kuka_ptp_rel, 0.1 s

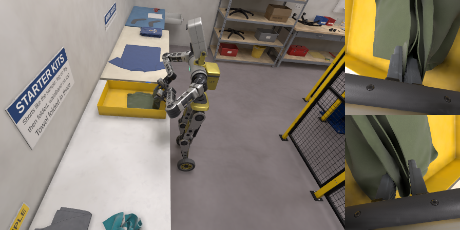R joints 66 32 -100 133 18 -90 12, 376 -54 953, 65 12 -75, 76 -1 65, 20. L joints 69 48 -105 137 13 -61 10, 372 59 958, 59 -42 -69, -76 0 -66, 4. Torso joints 486. Base. Camera 359 1372 2010, -9 -72 -68, -99 2 11

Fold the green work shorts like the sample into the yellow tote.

R: PTP_REL {A1 -0.02, A2 0.02, A3 -0.01, A4 -0.11, A5 -0.03, A6 0.13, A7 -0.04}
L: PTP_REL {A1 0.05, A2 -0.02, A3 0.04, A4 0.03, A5 0.09, A6 -0.05, A7 -0.02}
L: GRIP(4.8)
